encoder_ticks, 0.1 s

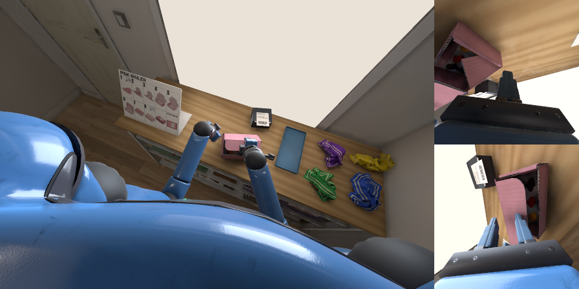R joints -30 -8 117 -15 -67 -70, 492 -39 175, 69 13 -71, -70 -13 -70, 37. L joints -9 0 107 2 -75 -31, 541 131 138, 52 -12 -84, 58 78 24, 0. Torso joints 807. Camera 92 16 874, 45 11 -88, 24 -97 0
1709,1954,3381,1882,1290,1253,37,1940,2044,3270,2071,1197,1697,0,807

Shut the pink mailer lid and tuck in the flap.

1709,1954,3380,1882,1291,1253,37,1959,2102,3219,2106,1139,1619,0,807
